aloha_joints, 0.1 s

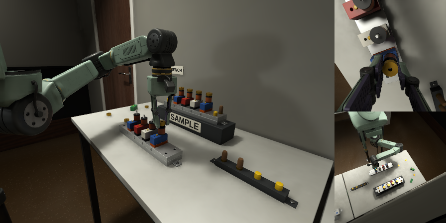R joints -41 105 69 119 67 100 28, 582 -144 970, 0 0 -100, 93 -37 0, 24. Torso joints 615. Base. Camera 249 -551 1175, 63 71 -32, 75 -66 1
[-0.714, 1.827, 1.205, 2.079, 1.162, 1.749, 0.496, 0.20, 0.615, 0.000, 0.000, 0.000]

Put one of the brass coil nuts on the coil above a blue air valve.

[-0.715, 1.813, 1.207, 2.085, 1.172, 1.753, 1.014, 0.11, 0.616, 0.000, 0.000, 0.000]
